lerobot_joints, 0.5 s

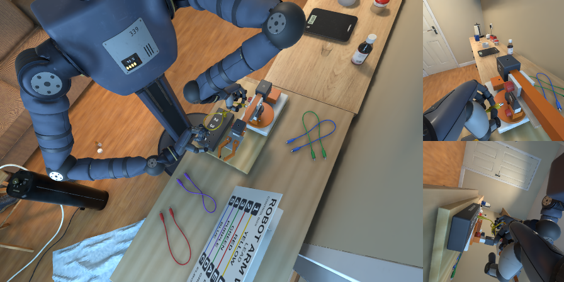R joints 11 40 -56 110 -57 32 15, 345 35 116, 59 75 -29, -72 65 23, 11, tips 17 28 106, 18 65 107, 6 43 74, -10 40 66, -22 39 59. L joints 93 12 -136 130 -103 98 63, 325 208 132, 45 17 -88, 35 -94 0, 0, tips 18 -35 106, 19 -55 108, 6 -45 63, -10 -44 55, -22 -42 51. Torso joints 800. Base. Camera 671 -63 869, -39 12 -91, 61 78 -16
{"right_j1.pos": 10.6, "right_j2.pos": 40.0, "right_j3.pos": -56.0, "right_j4.pos": 109.9, "right_j5.pos": -56.6, "right_j6.pos": 32.4, "right_j7.pos": 14.9, "right_grip.pos": 12, "right_thumb_x.pos": 17.2, "right_thumb_y.pos": 28.0, "right_thumb_z.pos": 106.1, "right_index_x.pos": 17.7, "right_index_y.pos": 65.4, "right_index_z.pos": 107.4, "right_middle_x.pos": 6.1, "right_middle_y.pos": 43.0, "right_middle_z.pos": 73.9, "right_ring_x.pos": -9.7, "right_ring_y.pos": 40.0, "right_ring_z.pos": 66.0, "right_little_x.pos": -21.6, "right_little_y.pos": 39.3, "right_little_z.pos": 59.3, "left_j1.pos": 92.5, "left_j2.pos": 12.4, "left_j3.pos": -135.7, "left_j4.pos": 130.1, "left_j5.pos": -103.5, "left_j6.pos": 97.9, "left_j7.pos": 62.8, "left_grip.pos": 0, "left_thumb_x.pos": 17.9, "left_thumb_y.pos": -35.0, "left_thumb_z.pos": 106.2, "left_index_x.pos": 19.4, "left_index_y.pos": -54.7, "left_index_z.pos": 108.4, "left_middle_x.pos": 6.4, "left_middle_y.pos": -45.0, "left_middle_z.pos": 62.9, "left_ring_x.pos": -9.8, "left_ring_y.pos": -43.5, "left_ring_z.pos": 55.5, "left_little_x.pos": -22.0, "left_little_y.pos": -42.1, "left_little_z.pos": 50.7, "t1.pos": 800.2, "forward.pos": 0.0, "left.pos": 0.0, "turn_left.pos": 0.0}

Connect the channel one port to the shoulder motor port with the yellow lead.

{"right_j1.pos": 10.6, "right_j2.pos": 39.9, "right_j3.pos": -56.0, "right_j4.pos": 109.8, "right_j5.pos": -56.7, "right_j6.pos": 32.4, "right_j7.pos": 14.8, "right_grip.pos": 12, "right_thumb_x.pos": 16.7, "right_thumb_y.pos": 28.2, "right_thumb_z.pos": 106.1, "right_index_x.pos": 17.6, "right_index_y.pos": 65.2, "right_index_z.pos": 107.4, "right_middle_x.pos": 6.0, "right_middle_y.pos": 43.1, "right_middle_z.pos": 74.1, "right_ring_x.pos": -9.8, "right_ring_y.pos": 39.9, "right_ring_z.pos": 66.0, "right_little_x.pos": -21.4, "right_little_y.pos": 39.3, "right_little_z.pos": 59.3, "left_j1.pos": 91.9, "left_j2.pos": 12.4, "left_j3.pos": -136.1, "left_j4.pos": 129.3, "left_j5.pos": -104.0, "left_j6.pos": 97.5, "left_j7.pos": 62.6, "left_grip.pos": 0, "left_thumb_x.pos": 18.9, "left_thumb_y.pos": -42.0, "left_thumb_z.pos": 103.2, "left_index_x.pos": 20.3, "left_index_y.pos": -46.7, "left_index_z.pos": 103.4, "left_middle_x.pos": 6.3, "left_middle_y.pos": -45.0, "left_middle_z.pos": 62.3, "left_ring_x.pos": -9.9, "left_ring_y.pos": -43.8, "left_ring_z.pos": 55.3, "left_little_x.pos": -21.6, "left_little_y.pos": -42.1, "left_little_z.pos": 50.7, "t1.pos": 800.2, "forward.pos": 0.0, "left.pos": 0.0, "turn_left.pos": 0.0}
